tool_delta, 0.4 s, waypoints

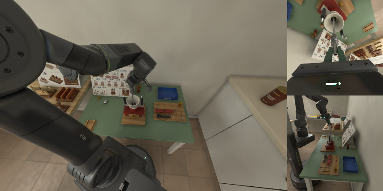R -73 422 431, -36 87 34, -69 0 -72, 17. Base. Head -61 50. Camera 776, 0 77 64, 100 0 0

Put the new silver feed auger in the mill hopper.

R546500581500500500483 B500500500
